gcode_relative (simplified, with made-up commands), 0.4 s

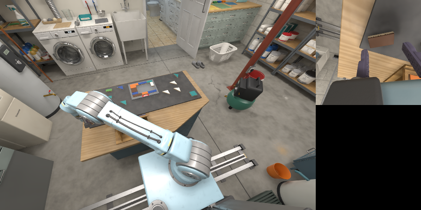R 520 485 53, 0 0 -100, 54 -84 0, 61. Base. Camera 10 160 744, 57 -19 -80, -32 -95 0

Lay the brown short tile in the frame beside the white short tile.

G91 G1 X2.4 Y2.0 Z-12.7 A0.0 B0.0 C-0.3 S61.1
